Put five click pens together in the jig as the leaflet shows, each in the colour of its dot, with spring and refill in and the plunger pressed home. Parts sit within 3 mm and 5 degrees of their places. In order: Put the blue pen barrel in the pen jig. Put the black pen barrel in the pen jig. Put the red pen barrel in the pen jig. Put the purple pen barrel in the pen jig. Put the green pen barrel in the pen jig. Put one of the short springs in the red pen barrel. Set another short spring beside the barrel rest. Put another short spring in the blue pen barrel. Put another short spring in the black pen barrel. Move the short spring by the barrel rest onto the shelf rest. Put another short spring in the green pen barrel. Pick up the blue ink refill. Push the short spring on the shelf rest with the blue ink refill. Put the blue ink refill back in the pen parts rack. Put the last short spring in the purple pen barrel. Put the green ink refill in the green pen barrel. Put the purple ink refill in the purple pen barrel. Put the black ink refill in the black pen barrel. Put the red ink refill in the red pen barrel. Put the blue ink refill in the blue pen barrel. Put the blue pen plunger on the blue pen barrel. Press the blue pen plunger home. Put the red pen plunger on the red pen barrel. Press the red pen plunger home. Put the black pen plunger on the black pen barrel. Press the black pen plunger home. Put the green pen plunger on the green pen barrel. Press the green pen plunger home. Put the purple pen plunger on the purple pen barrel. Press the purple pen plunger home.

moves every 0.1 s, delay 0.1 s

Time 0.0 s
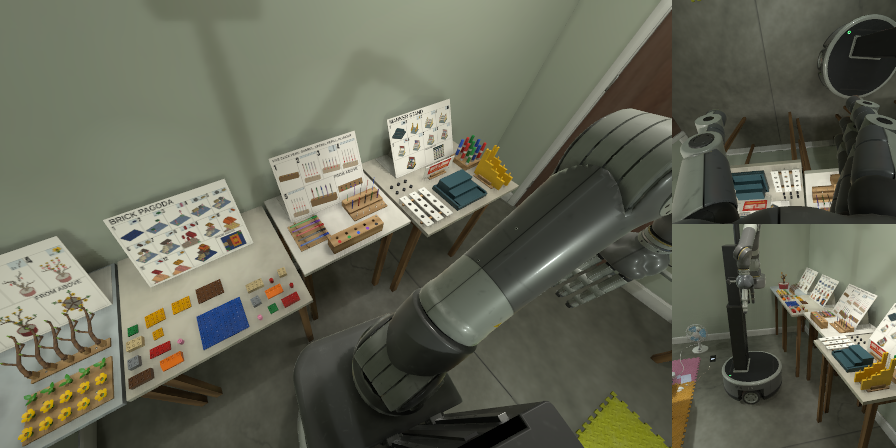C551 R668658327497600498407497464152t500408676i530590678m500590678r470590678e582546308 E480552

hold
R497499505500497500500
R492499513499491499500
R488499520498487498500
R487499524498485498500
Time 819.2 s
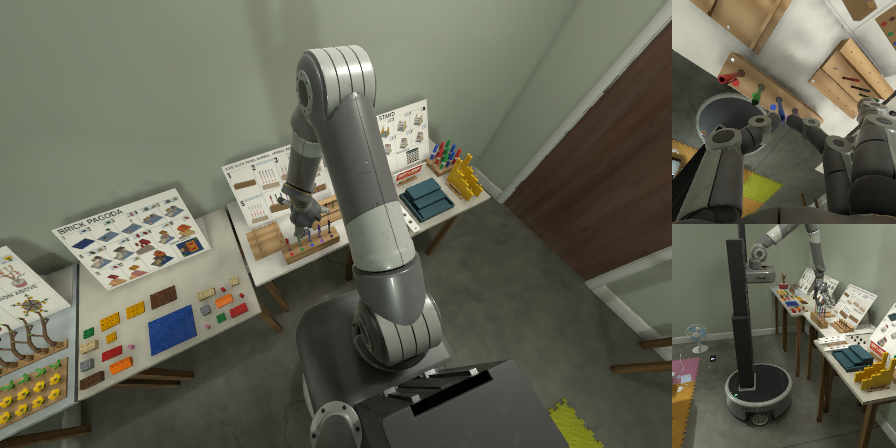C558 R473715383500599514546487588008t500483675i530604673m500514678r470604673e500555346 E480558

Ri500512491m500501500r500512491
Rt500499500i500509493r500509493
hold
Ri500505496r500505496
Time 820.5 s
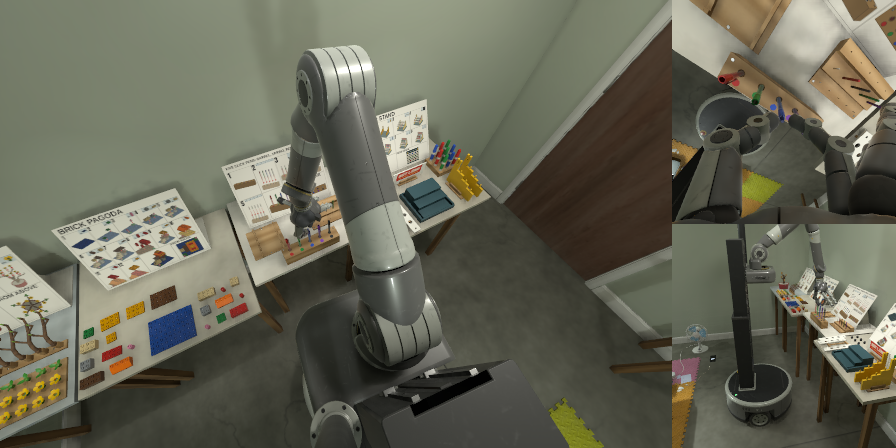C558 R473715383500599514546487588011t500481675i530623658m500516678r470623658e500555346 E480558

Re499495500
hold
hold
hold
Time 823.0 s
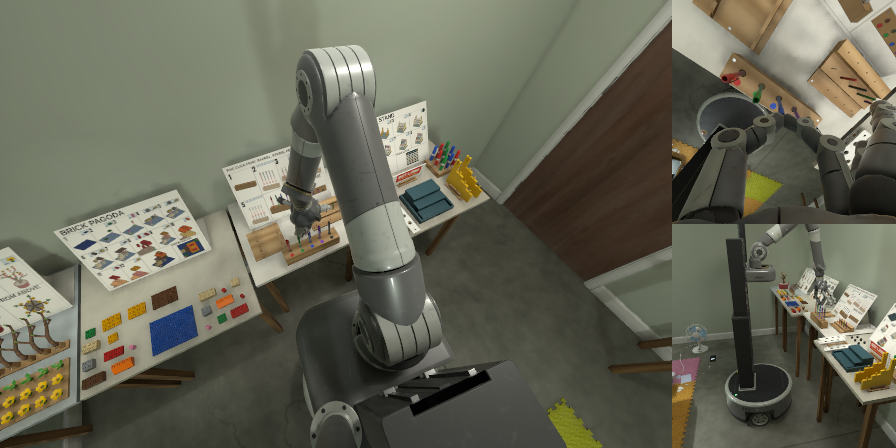C558 R473715383500599514546487588000t500489675i530613666m500506677r470615665e500555346 E480558

Rt500511495m500484492r500496503
Ri500498502m500482491
Rt500512495i500497502m500481491r500498501
Rt500513494i500497502m500480490r500498501
Ri500497502m500479489r500498501
Rt500514493i500498501m500478488r500496502
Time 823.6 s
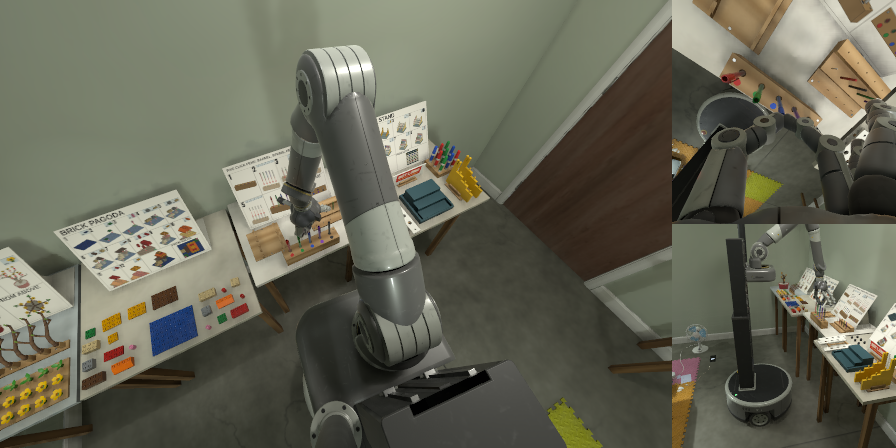C558 R473715383500599514546487588000t500489675i530609668m500505678r470611668e500555346 E480558

R500501500t500515493i500498502m500477488
R500504500i500497502m500476487r500497502e500504500
R500506500t500516492m500475486r500498502e501506500
Rr500497502e501504500
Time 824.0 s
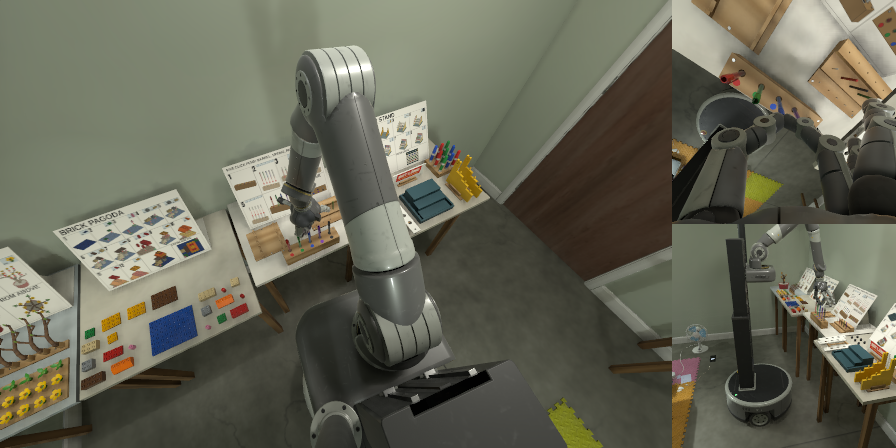C558 R473715383500599514546487588000t500490675i530606671m500505677r470607670e500555346 E480558

Rt500512494m500481490r500498501
Rt500508497i500501499m500486494r500501499
Rt500505498i500504497m500492496r500505497
R500501500t500504498i500507495m500493497r500508495
Rt500505498i500507495m500492496r500507495
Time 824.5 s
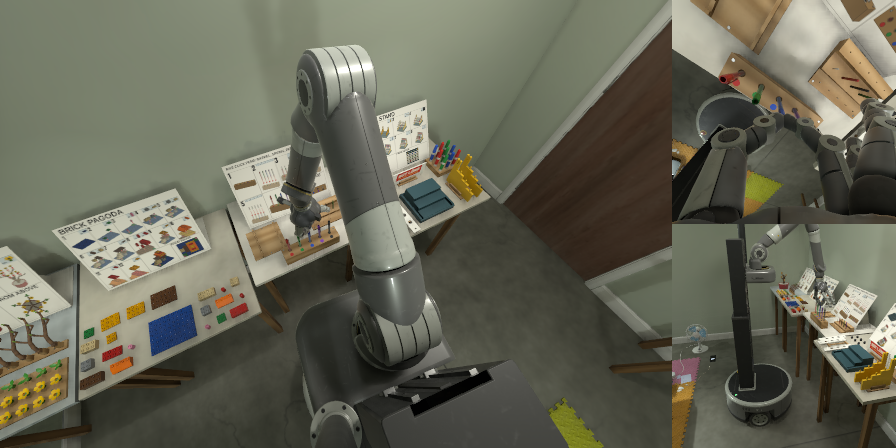C558 R473715383500599514546487588000t500489675i530606670m500506678r470606670e500555346 E480558

Rt500506498i500505497m500490496
Rt500507497m500489495
Rt500508497m500488495r500501500
Ri500499501m500487494r500500501
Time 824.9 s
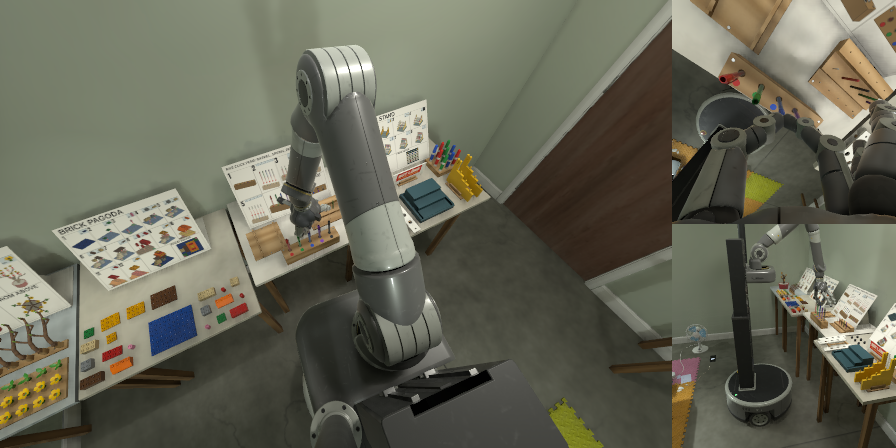C558 R473715383500599514546487588000t500489676i530614666m500506678r470613666e500555346 E480558

Rt500509496m500486493r500499501
Ri500498501r500498501
Rt500505498m500492497r500500499
Rt500504498i500502499m500493497
Ri500504498r500503498
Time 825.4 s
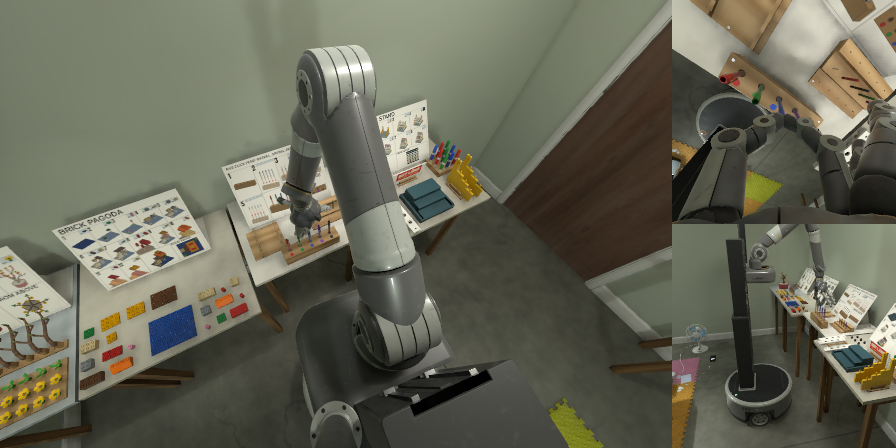C558 R473715383500599514546487588000t500489675i530611667m500506677r470612667e500555346 E480558

Rt500505498i500503498m500492497
Rt500506498m500491496
Rt500507497i500501499m500490495
Rt500508497i500499500m500489495r500499501
Ri500498501m500488494r500498501
Rt500507497m500490495r500498502
R500501500t500504498i500501500m500493497r500499500
R500503500i500502499r500502499
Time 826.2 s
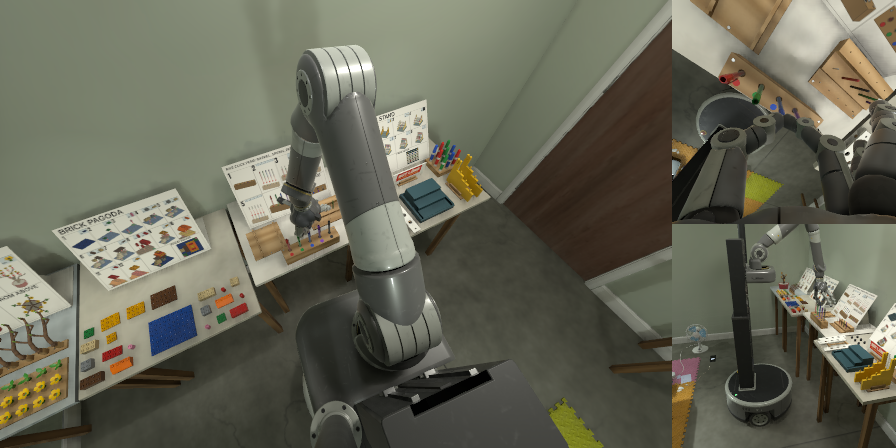C558 R473715383500599514546487588000t500489676i530613666m500506677r470613666e500555346 E480558

R500504500r500502498e500504500
Ri500501499r500503498e501503500
hold
hold
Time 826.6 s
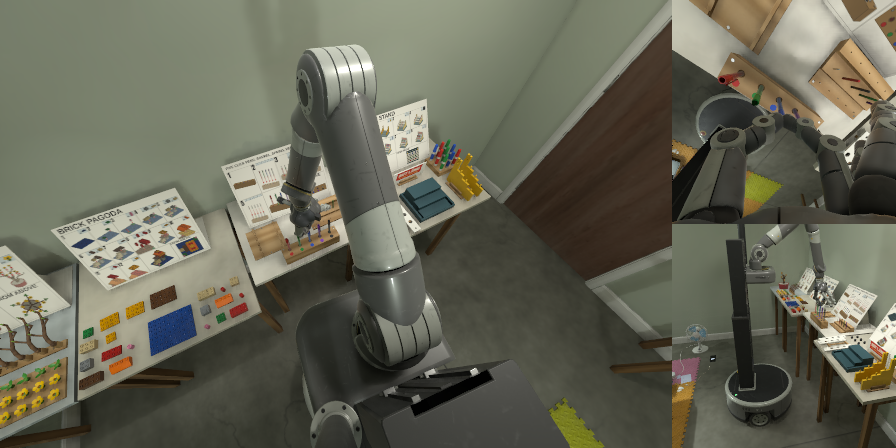C558 R473715383500599514546487588000t500489675i530615665m500505677r470615665e500555346 E480558

Ri500501499
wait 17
R501504500
R501506500e499505500
Re499505500
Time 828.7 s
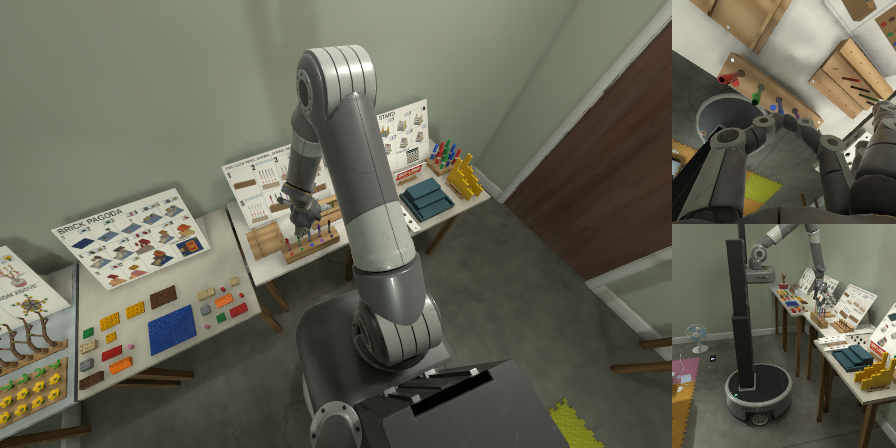C557 R473715384500599514546487588000t500489675i530616664m500505677r470616664e500555346 E480558

hold
hold
hold
hold
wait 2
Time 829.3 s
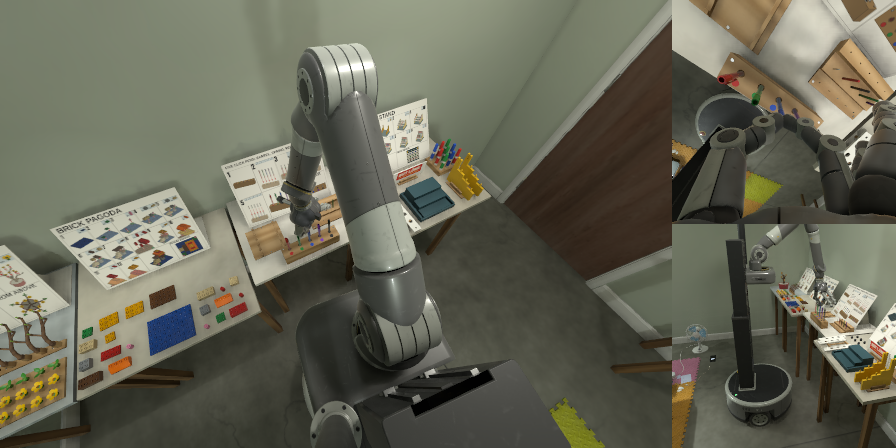C557 R473714384500599514546487588000t500489675i530616664m500505677r470616664e500554346 E480558

hold
hold
hold
hold
hold
Rt500505499m500494499
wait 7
R500506499
R500508499
R501510499e499507503
Re499507502
hold
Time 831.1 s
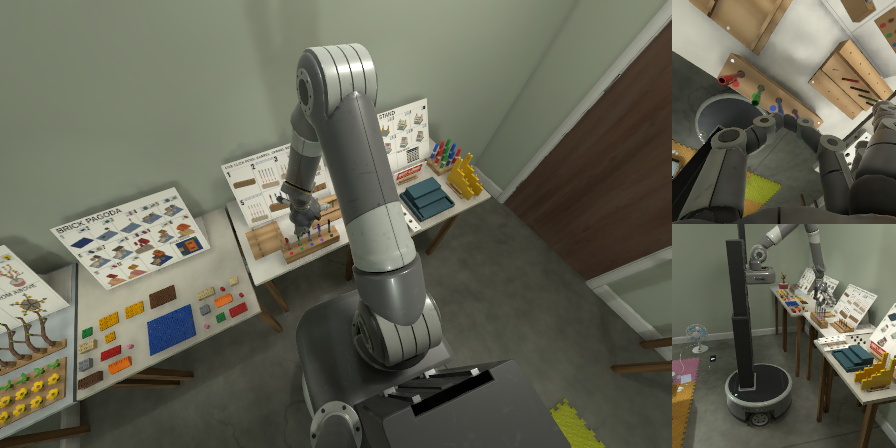C557 R472713384500599515546487588000t500489675i530616664m500505677r470616664e500554346 E480558

hold
hold
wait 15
R501508500
R501504500e497500504
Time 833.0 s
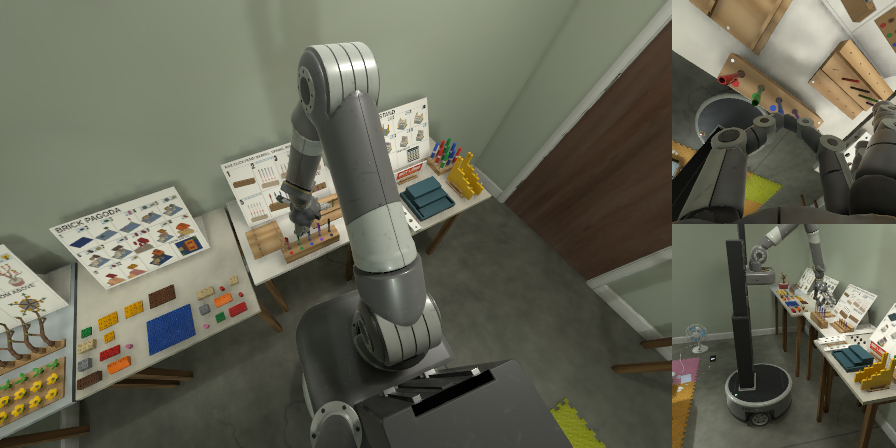C557 R472713384500599515546487588000t500489675i530616664m500505677r470616664e501553345 E480558

R501498499e496495504
R501495500e496492503
R500496500m500493497e498495502
Re499499500
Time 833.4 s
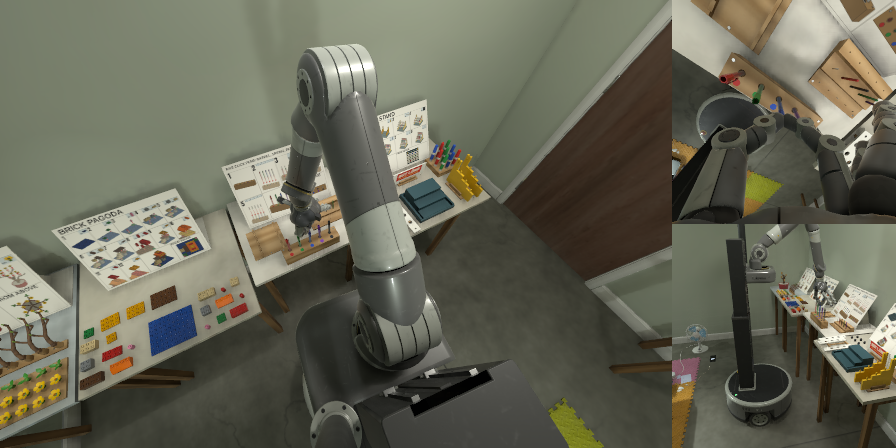C558 R473715383500599514546487588000t500489676i530616663m500506678r470616664e500555346 E480558

hold
Ri500498501r500498501
Ri500497502m500492497r500497502
hold
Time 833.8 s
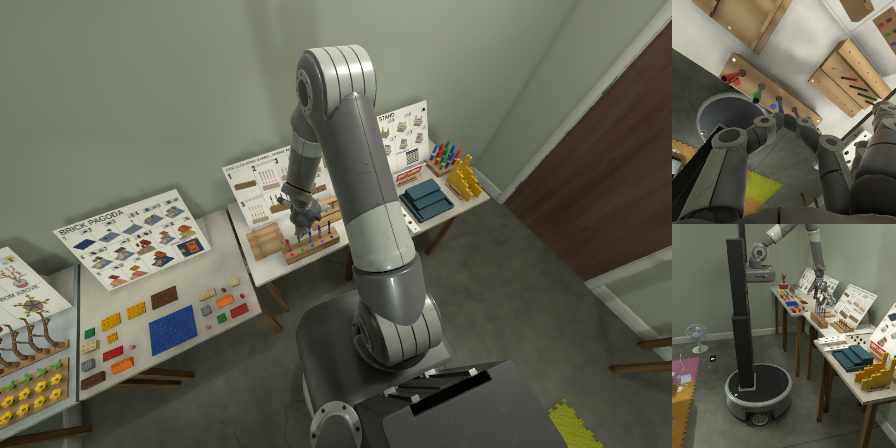C558 R473715383500599514546487588000t500490676i530615664m500505678r470615665e500555346 E480558

Rt500502499i500501500m500496498r500501499
Rt500496500i500507495m500504499r500507495
Rt500492500i500510493m500510500r500510492
Ri500508493m500510500r500509493
Rm500508501
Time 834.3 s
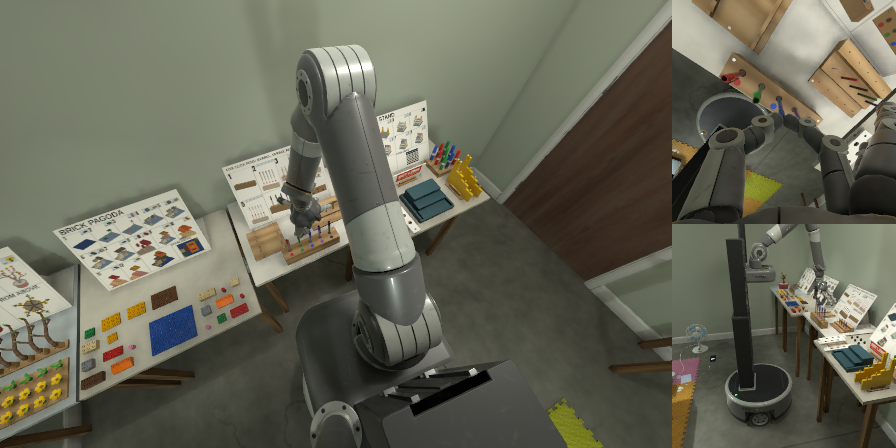C558 R473715383500599514546487588002t500485676i530621660m500511678r470621660e500555346 E480558

hold
hold
hold
hold
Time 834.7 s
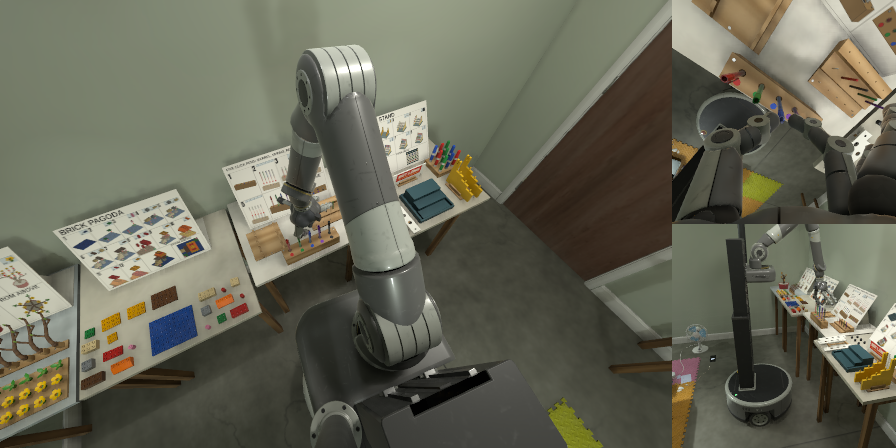C558 R473715383500599514546487588011t500482676i530624657m500516678r470625657e500555346 E480558

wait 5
R502501498
R503502497
R503503497
R501505498
R501505500
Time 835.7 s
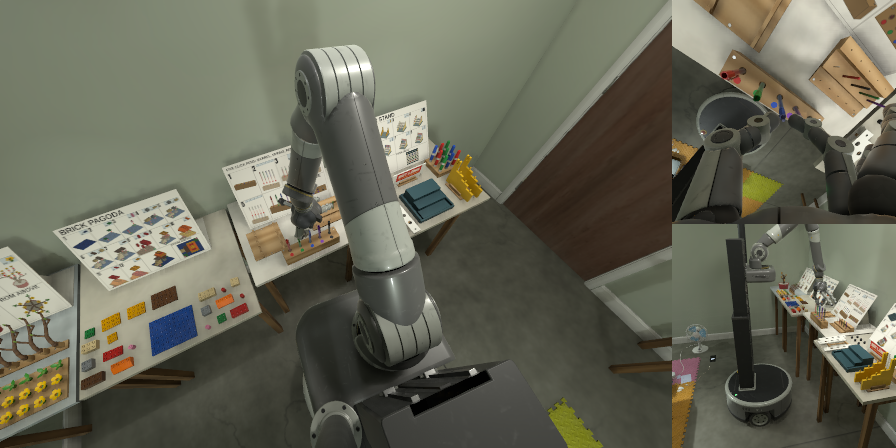C558 R474716382500599514546487588011t500482676i530624657m500516678r470625657e499555346 E480558

R500503501
R500501500
hold
hold
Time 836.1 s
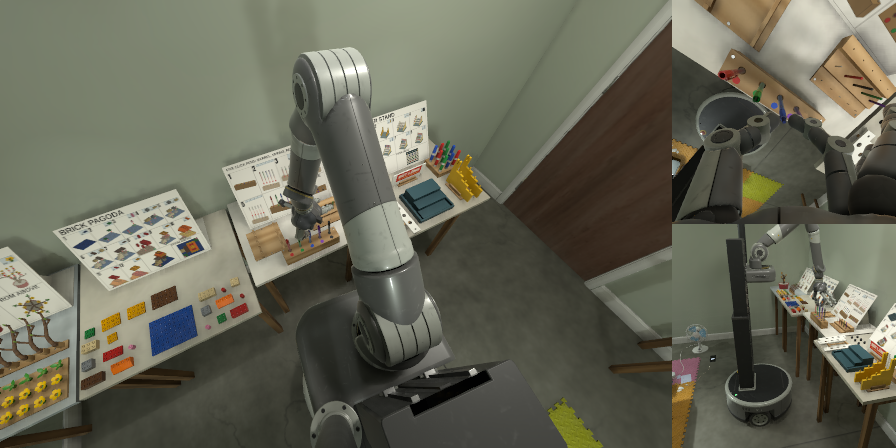C558 R474717382500599514546487588011t500482676i530624657m500516678r470625657e498556346 E480558

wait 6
Rt500505500m500495500
hold
Rm500495500
Rt500505500m500494500
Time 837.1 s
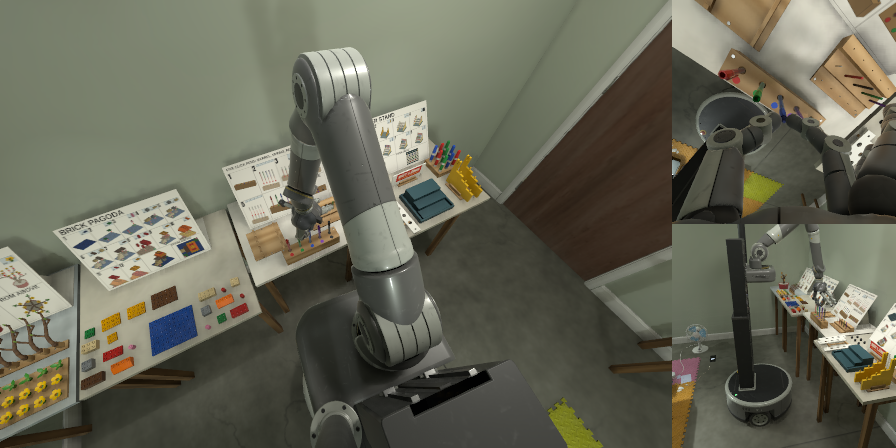C558 R474717382500599514546487588004t500485676i530624657m500512678r470625657e498556346 E480558

Rt500501499m500497498
Rt500504498i500497503m500493496r500497502
Rt500505497i500493506m500491495r500492507
Ri500493506
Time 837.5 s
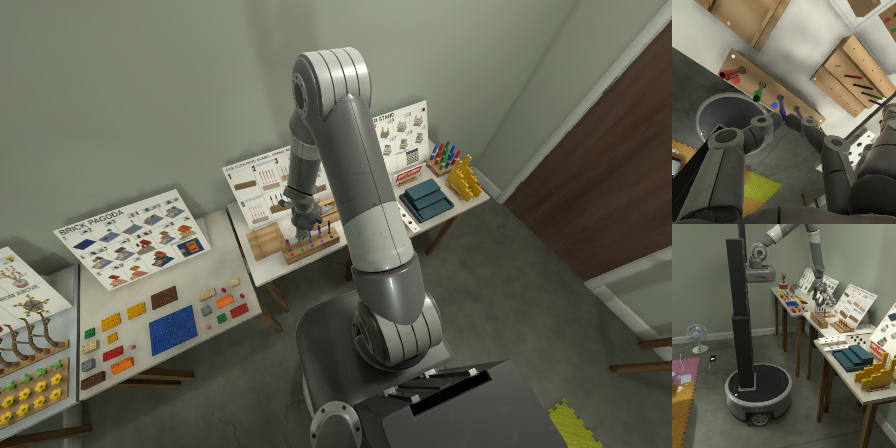C558 R474717382500599514546487588001t500486676i530623658m500511678r470623659e498556346 E480558

Ri500492506m500492497r500492506
Ri500492506r500492506
Ri500492506r500492506
Ri500492505r500492505
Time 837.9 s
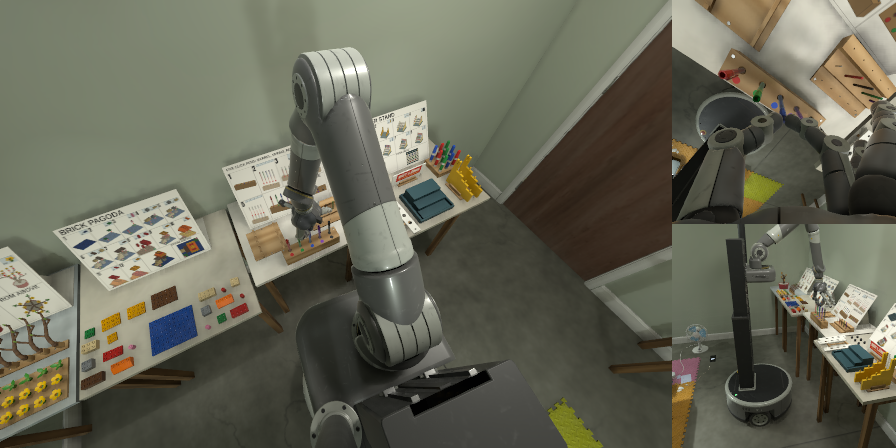C558 R474717382500599514546487588001t500487675i530613666m500511678r470613666e498556346 E480558

Ri500492505r500493505
Ri500492505r500496502
Ri500492505r500496502
Ri500492504r500499500
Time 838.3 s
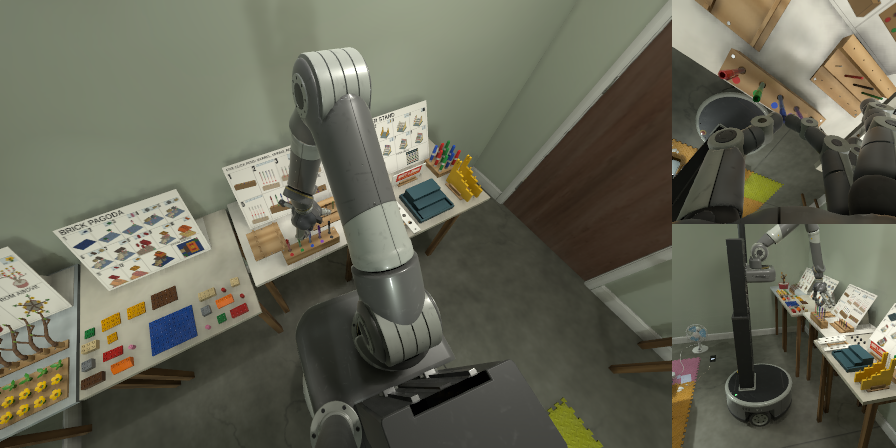C558 R474717382500599514546487588001t500487675i530604672m500511678r470606672e498556346 E480558

Ri500494503r500496502
Ri500496502r500495502
Ri500496502r500495503
R500497500i500497501r500495502e500497500
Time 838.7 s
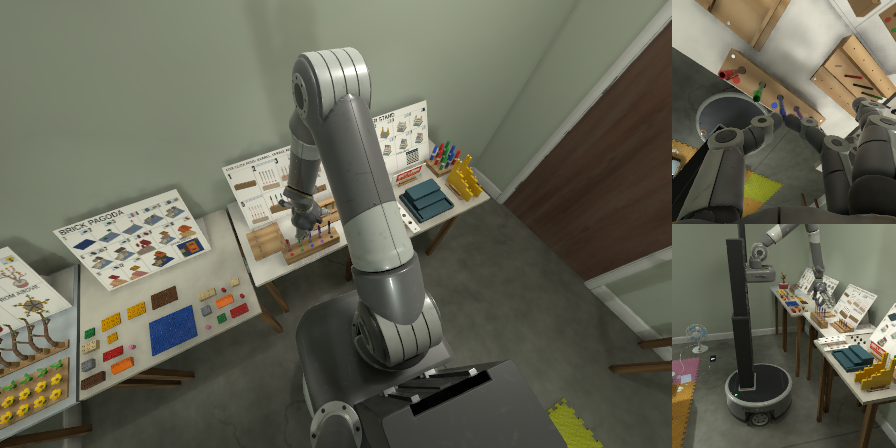C558 R474717382500599514546487588001t500487675i530597675m500511678r470601674e498556346 E480558

R500493500r500495502e500493500
R500493500r500497501e500493501
Rr500498501e500497501
hold
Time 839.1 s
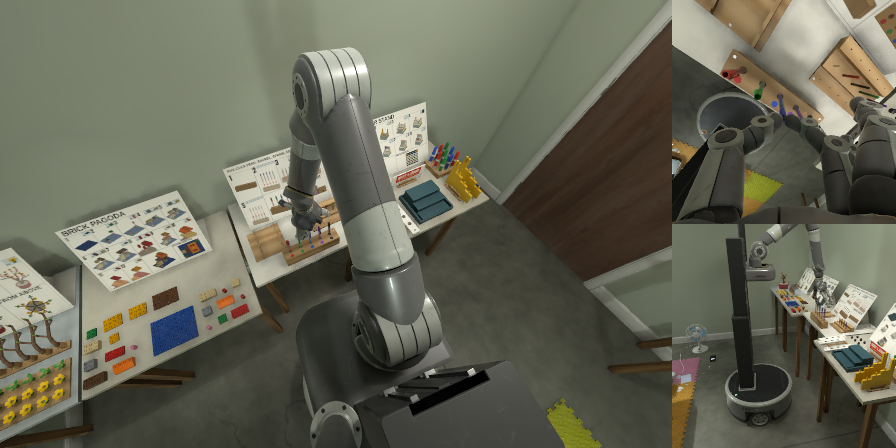C557 R474717382500599514546487588001t500487675i530594676m500511678r470596676e498556346 E480558

hold
hold
hold
hold
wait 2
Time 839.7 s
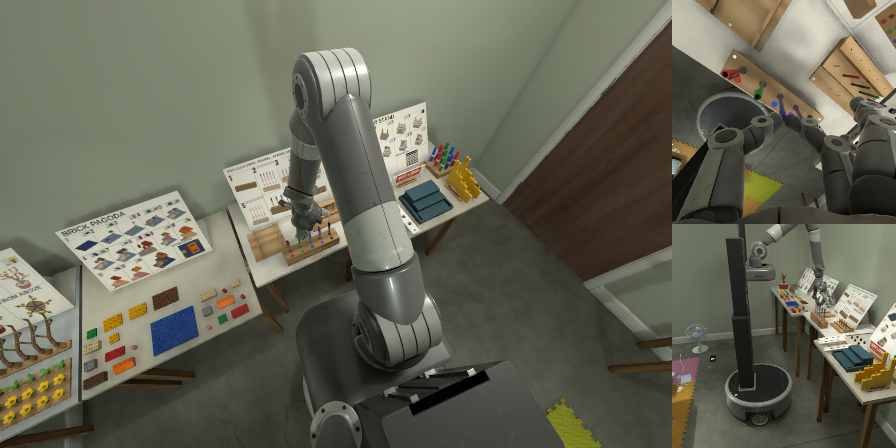C558 R474717382500599514546487588001t500487675i530594676m500511678r470595676e498556346 E480558

hold
R499500501
R498501502
R498502502
R498504501
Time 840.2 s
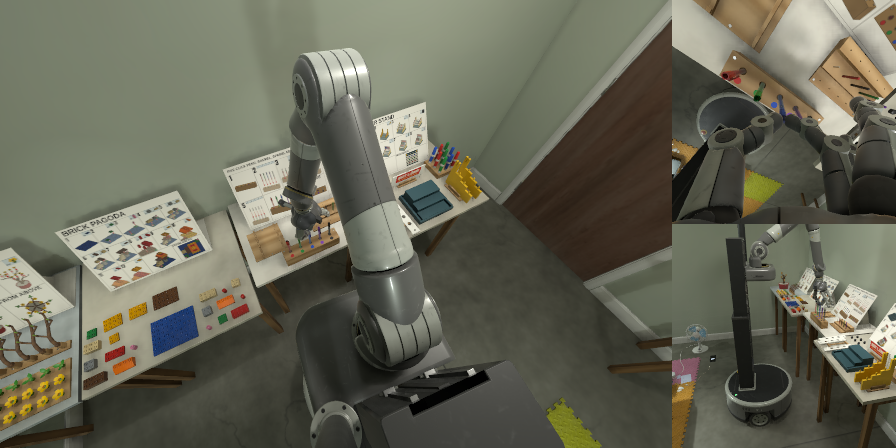C558 R473718383500599514546487588001t500487675i530594676m500511678r470595676e498556347 E480558

R499504501
R500504501
R500503500
R500502500
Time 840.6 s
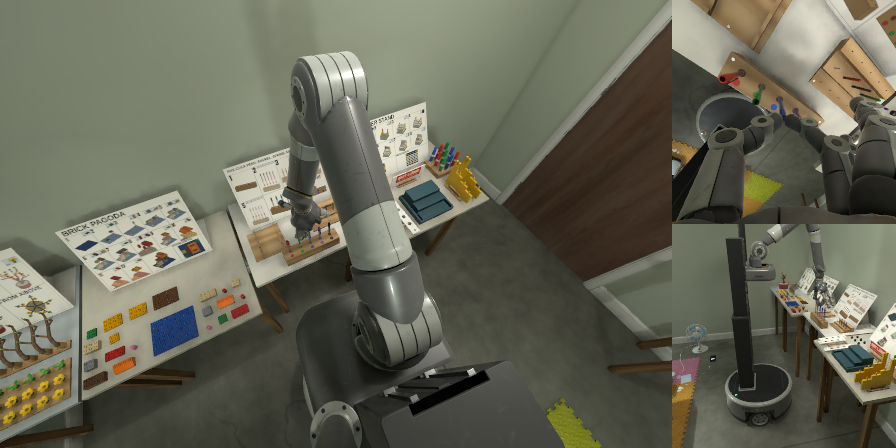C558 R473719383500599514546488588001t500487675i530594676m500511678r470595676e497558348 E480558

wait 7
Rt500504499m500494498
Rt500501499m500498499
Rt500499500m500501500
Rt500498500m500502500
Rt500497500m500503500
Rt500496500m500503500
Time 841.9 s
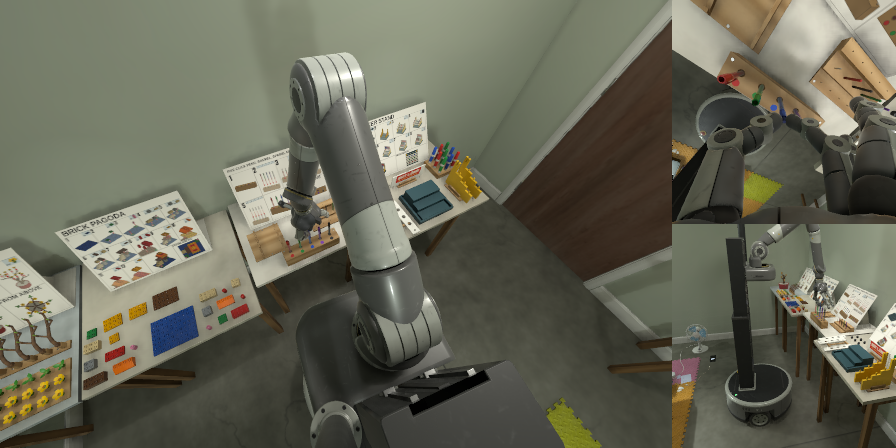C558 R473720383500599514546487588003t500485675i530594676m500512678r470595676e497558348 E480558

Ri500502499m500503500r500502499
Ri500515492m500503500r500515492
Rt500498500i500517491r500517491
Ri500517490r500516490
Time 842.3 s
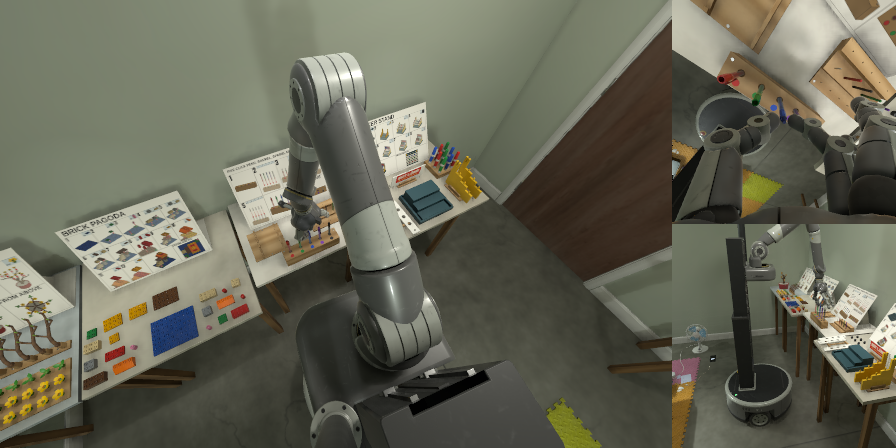C558 R473720383500599514546487588010t500482675i530598675m500516678r470599675e497558348 E480558

Ri500515489m500501500r500514490
Ri500513490r500512490
Ri500510492r500510492
Rr500506495
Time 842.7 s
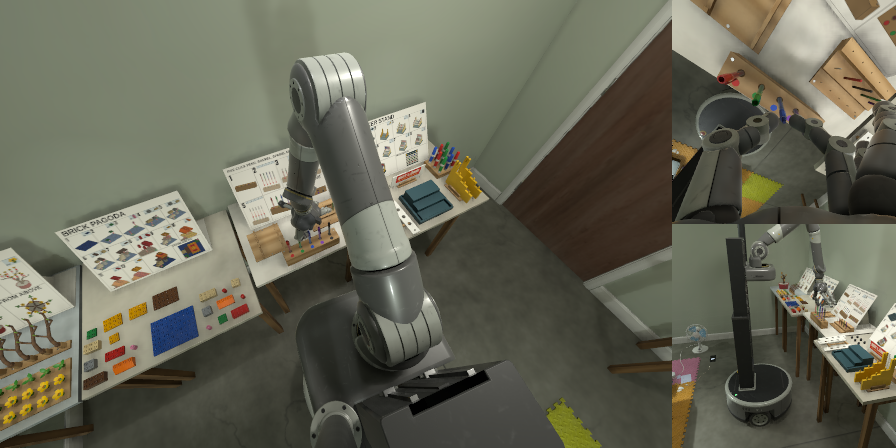C558 R473720383500599514546487588013t500481675i530618662m500517678r470618662e497558348 E480558

Ri500503498
hold
hold
hold
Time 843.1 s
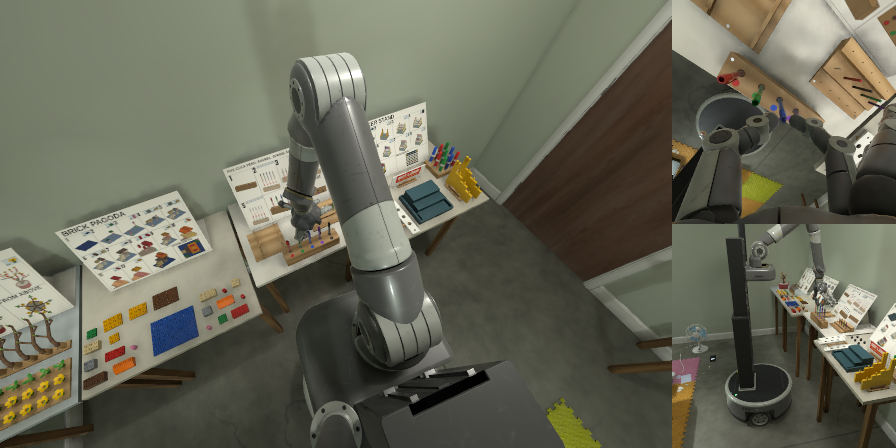C558 R473720383500599514546487588013t500481675i530625657m500517678r470625657e497558348 E480558

R499493499
R500487500
R502484508
R504485516
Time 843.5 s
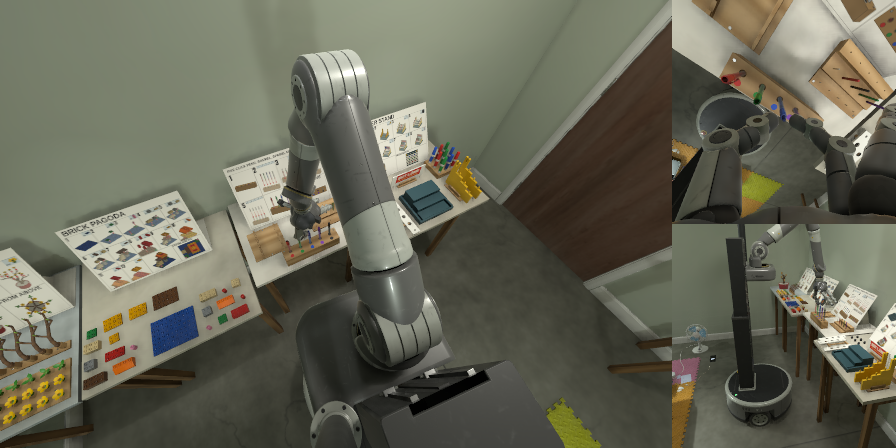C558 R473717383500599514546487588013t500481675i530625657m500517678r470625657e498556346 E480558

R505492524500500501500
R506499529
R507503531499500501500
R506504532e521516517
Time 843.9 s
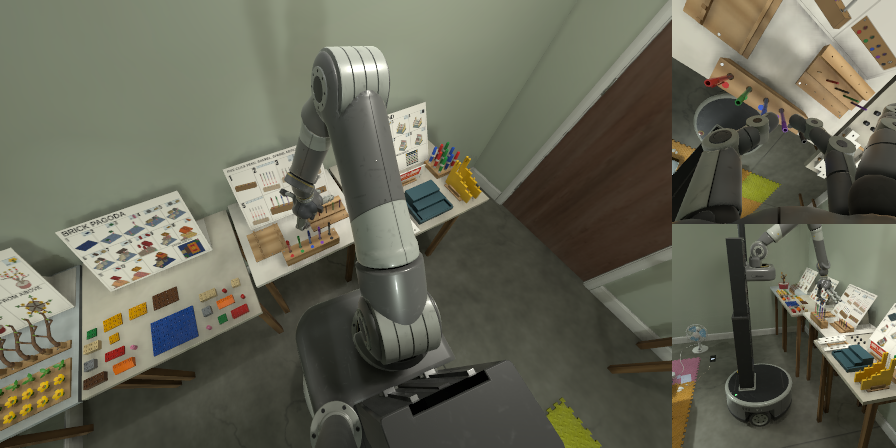C558 R475713393500599514546487588013t500481675i530625657m500517678r470625657e506556349 E480558

R506505531e518517516
R506508529e513517514
R506512527
R505516525
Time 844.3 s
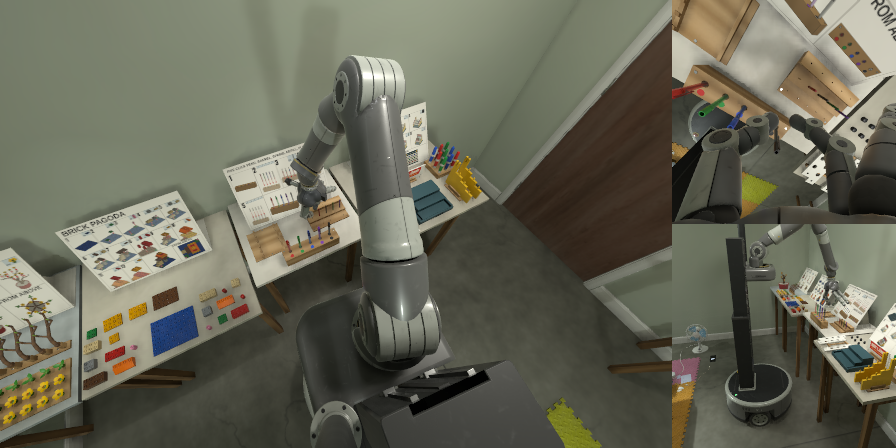C558 R477716406499599513546489588013t500481675i530625657m500517678r470625657e514564357 E480558

R505520523
R504523521501500501500
R504524518
R504522516
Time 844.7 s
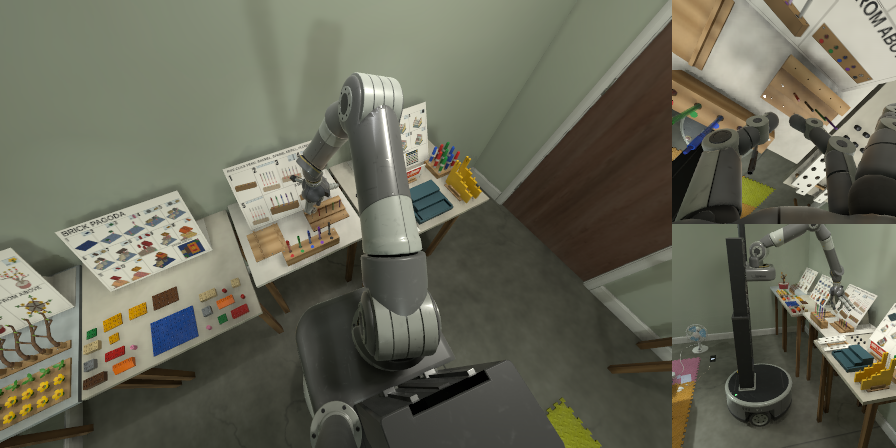C558 R479724416498599513546489588013t500481675i530625657m500517678r470625657e516574363 E480558

R503519513
R503516510
R502513508
R501511505
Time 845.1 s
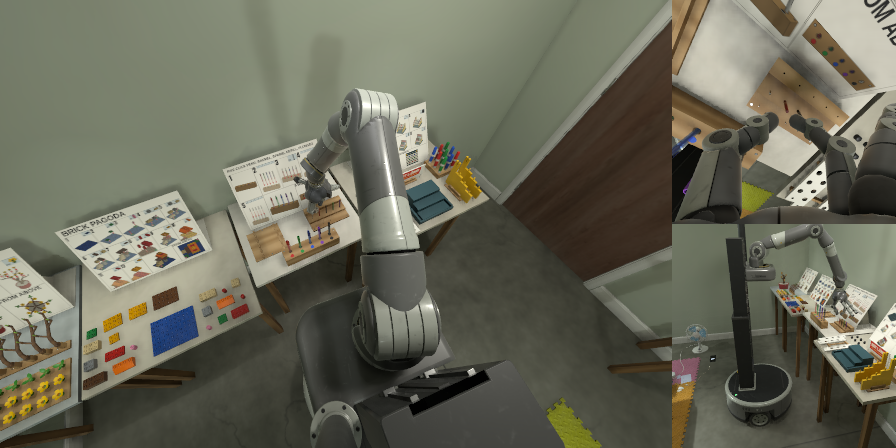C558 R481733422498599513546489588013t500481675i530625657m500517678r470625657e517584367 E480558

R501506502
hold
R500499501
hold
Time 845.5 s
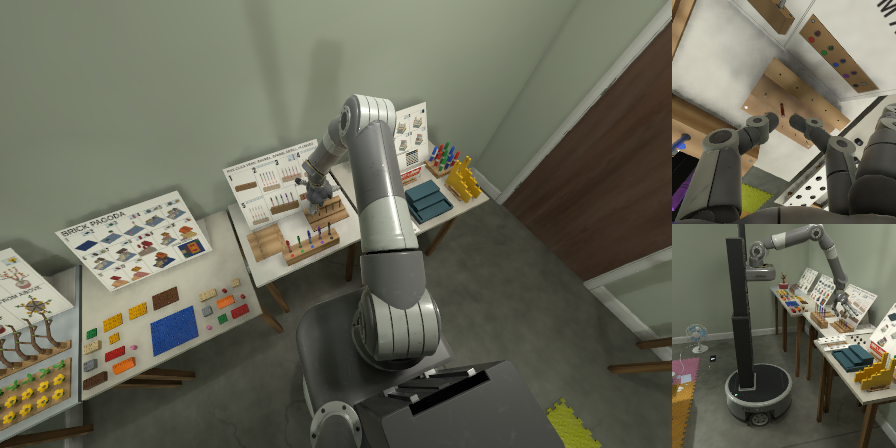C558 R481736423498599514546489588013t500481675i530625657m500517678r470625657e516587368 E480558

hold
hold
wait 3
R500501500
R500504500e503505501
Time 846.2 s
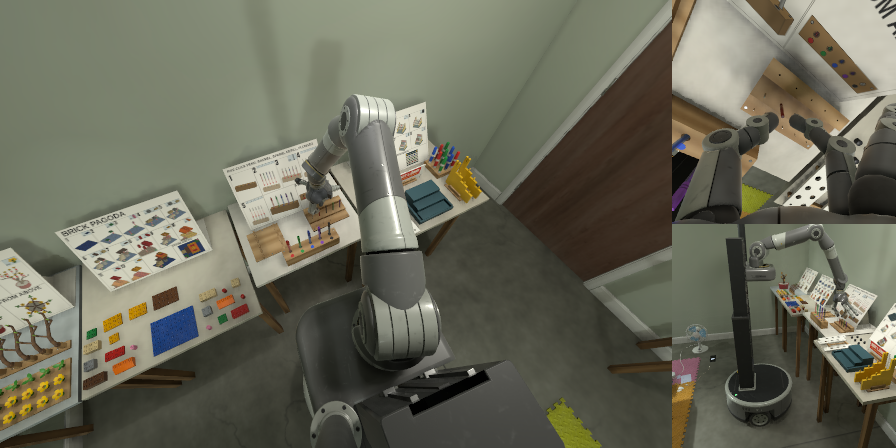C558 R481736424498599514546489588013t500481675i530625657m500517678r470625657e516587368 E480558

R500510500e503511501
R500513500e501513500
R500509500e500509500
Re500503500
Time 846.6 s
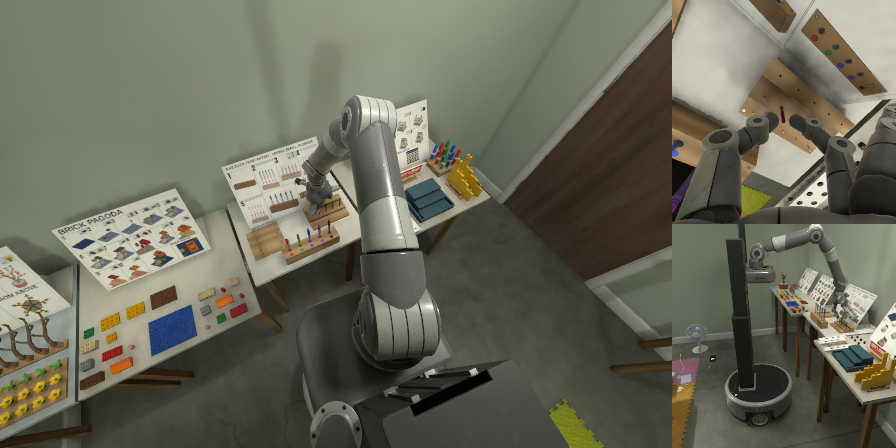C558 R481737424498599514546489588013t500481675i530625657m500517678r470625657e517587368 E480558

hold
hold
hold
hold
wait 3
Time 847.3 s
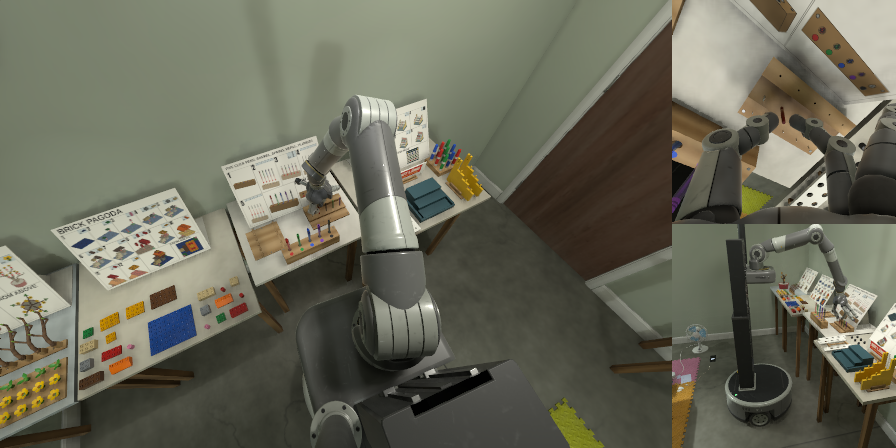C558 R481737424498599514546489588013t500481675i530625657m500517678r470625657e517587368 E480558

hold
Rt500504500m500495500
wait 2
Rt500504501m500495500
Rm500495500
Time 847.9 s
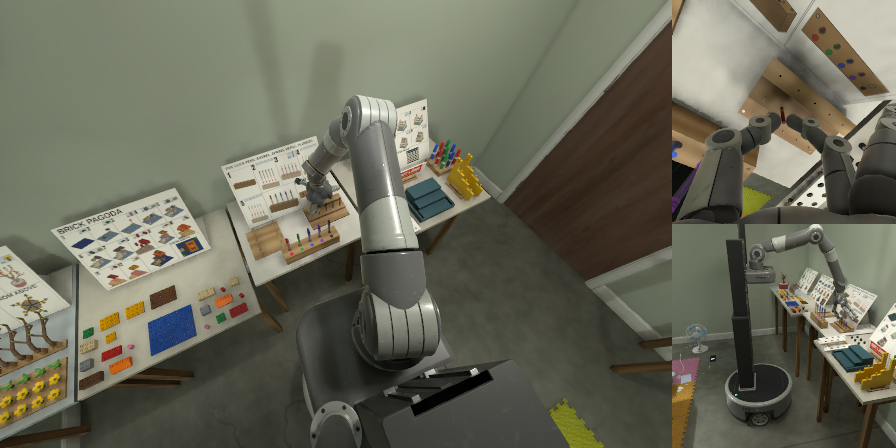C558 R481737424498599514546489588005t500484675i530625657m500513678r470625657e517587368 E480558

Rt500504500m500495500
Rt500501499m500497499
Rt500504498i500497503m500494497r500495504
Rt500505497i500492507m500492495r500493506
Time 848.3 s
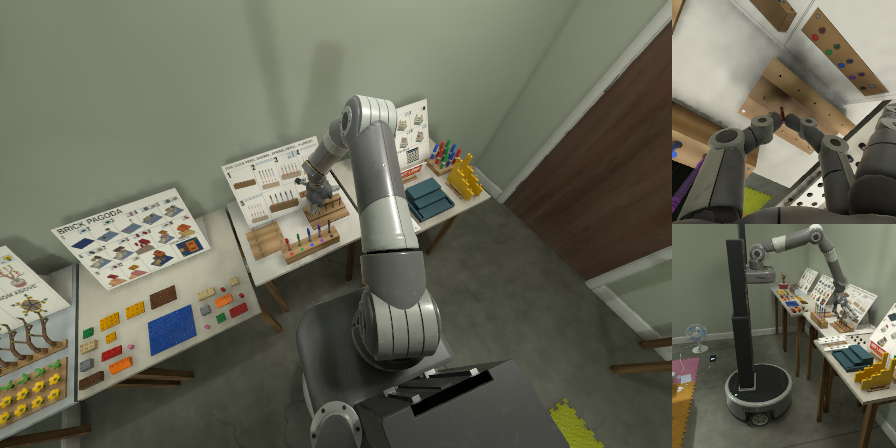C558 R481737424498599514546489588001t500486676i530625657m500510679r470624657e517587368 E480558

Rt500506498i500491508m500491496r500493506
R499500499i500491507r500492506
Ri500491507r500492506
R500500500i500492505r500492506
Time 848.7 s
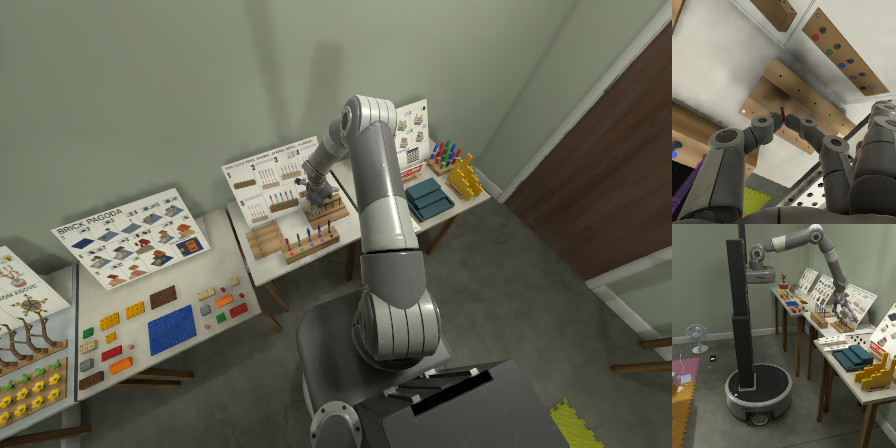C558 R481737424498599514546489588000t500487675i530615665m500510678r470615665e517587368 E480558

Ri500493505r500492505
Rr500492505
Ri500495503r500492505
Ri500499500r500492504
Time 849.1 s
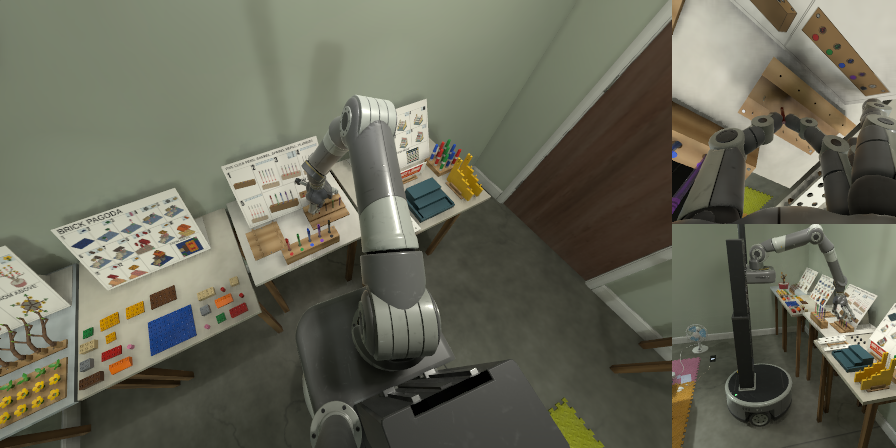C558 R481737424498599514546489588000t500487676i530608671m500510678r470606671e517587368 E480558

hold
Ri500498501
Ri500495503r500496502
hold
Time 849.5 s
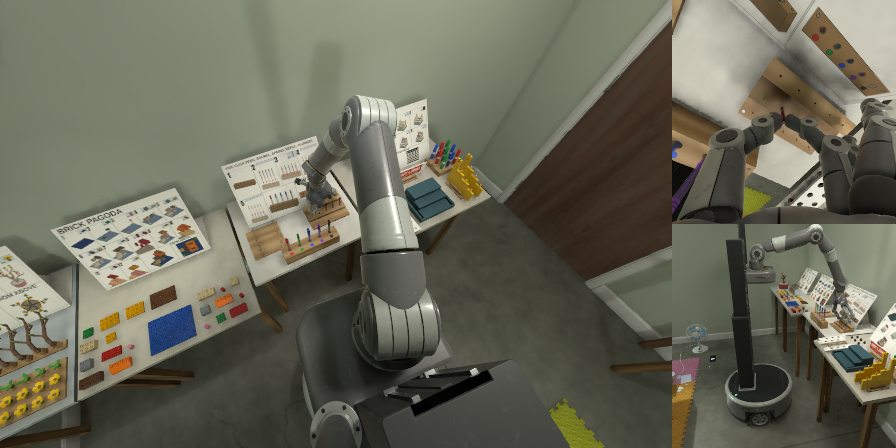C558 R481737424498599514546489588000t500487676i530605672m500510678r470599675e517587368 E480558

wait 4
Rt500503499m500495498r500499500
Rt500501500m500499500r500499500
Rt500499500m500501500r500501500
Rt500497500m500502500r500501500
Rt500496500m500503500
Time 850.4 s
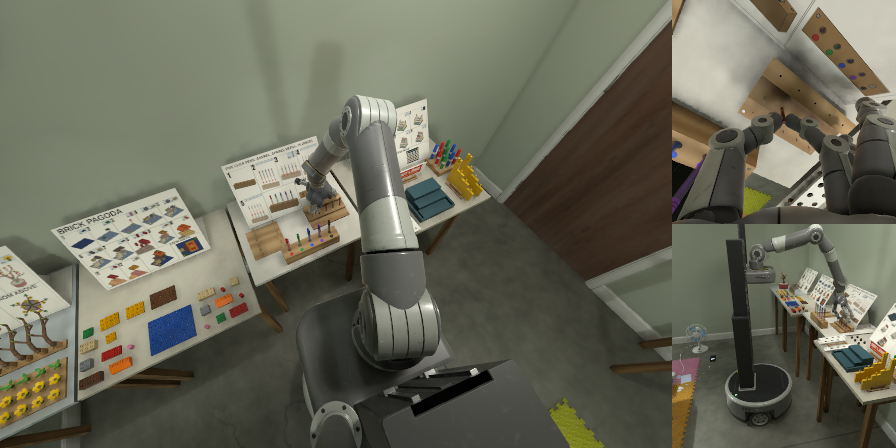C558 R481737424498599514546489588001t500486676i530601674m500511678r470595676e517587368 E480558

Rm500503500
Ri500504497m500503500r500505497
Ri500513491r500516491
Rt500499500i500515490r500520488
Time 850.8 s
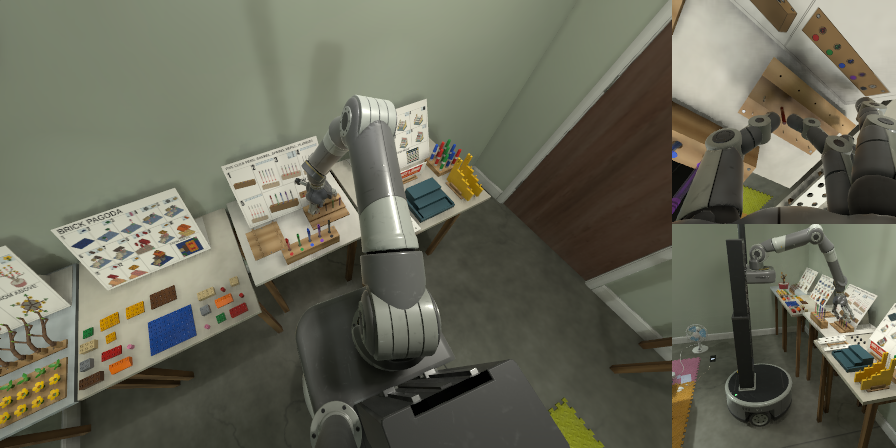C558 R481737424498599514546489588008t500483676i530601674m500514678r470596676e517587368 E480558

Ri500516489m500501500r500516490
Ri500512491r500514490
R499500500i500509493r500510492
R498500500r500507494
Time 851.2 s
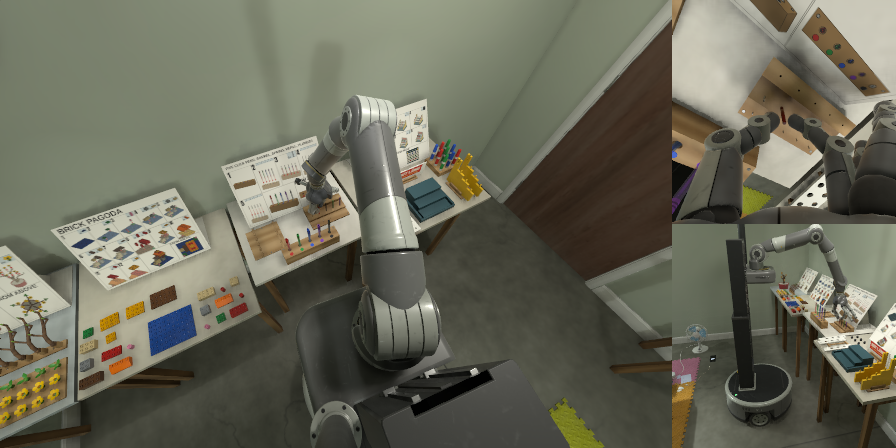C558 R481737424498599514546489588010t500482676i530619662m500516678r470617663e517587368 E480558

hold
hold
Rr500501499
hold
hold
